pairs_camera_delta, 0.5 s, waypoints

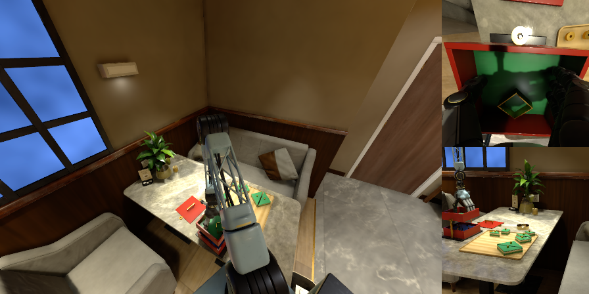R -54 518 1035, -1 84 55, 61 -43 67, 131, tips 0 -72 179, 30 83 179, 0 83 179, -30 82 179. Base. Camera 1172, 0 -84 -55

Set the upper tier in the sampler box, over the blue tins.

position x=+1 y=+0 z=+1 rotation rx=-0.1 ry=+0.8 rz=-0.4 grip=+21 thumb thumb_x=+0 thumb_y=-43 thumb_z=-20 index index_x=+0 index_y=+26 index_z=-13 middle middle_x=+0 middle_y=+26 middle_z=-12 ring ring_x=+0 ring_y=+27 ring_z=-13 | base forward=+0 left=+0 turn_left=+0.0
